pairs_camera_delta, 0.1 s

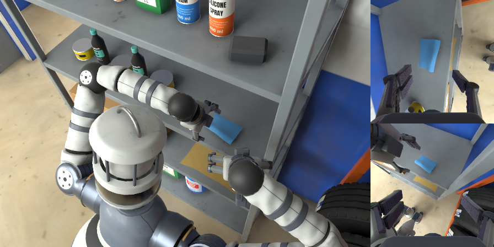R 143 101 834, 11 -1 99, 99 2 -11, 120. L 71 1 1006, 35 19 92, -41 91 -4, 90. Camera 1836, -7 -56 -82

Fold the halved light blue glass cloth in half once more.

R: position x=+0 y=+0 z=+0 rotation rx=+0.0 ry=+0.1 rz=+0.0 | L: position x=-33 y=-4 z=-14 rotation rx=-0.7 ry=-2.5 rz=-9.2 grip=+11
